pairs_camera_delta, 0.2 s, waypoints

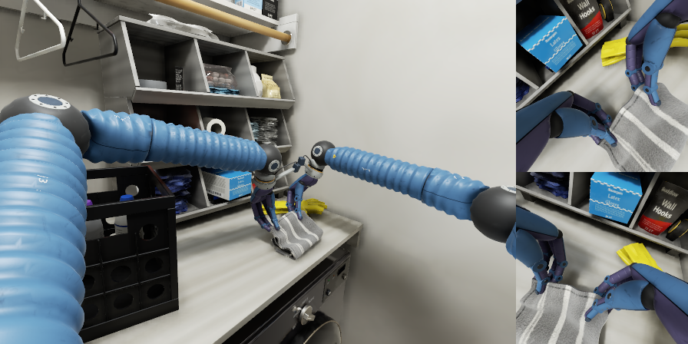R 135 151 905, -11 95 -29, -55 18 82, 6, tips 15 24 145, 23 45 142, 5 45 142, -11 43 137. L 54 171 837, 33 94 6, 51 -13 -85, 1, tips 14 -29 144, 25 -43 141, 6 -47 143, -11 -42 138. Camera 432, 5 -97 -24

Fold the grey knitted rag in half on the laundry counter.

R: position x=+0 y=+0 z=-2 rotation rx=-0.1 ry=+0.0 rz=-0.1 grip=-6 thumb thumb_x=+3 thumb_y=+42 thumb_z=-6 index index_x=-6 index_y=-20 index_z=-12 middle middle_x=+0 middle_y=-10 middle_z=-6 ring ring_x=+1 ring_y=-5 ring_z=-3 | L: position x=+0 y=-5 z=-3 rotation rx=-0.3 ry=+0.2 rz=-0.3 grip=-1 thumb thumb_x=+4 thumb_y=-42 thumb_z=-8 index index_x=-8 index_y=+17 index_z=-10 middle middle_x=-1 middle_y=+13 middle_z=-8 ring ring_x=+0 ring_y=-1 ring_z=+0
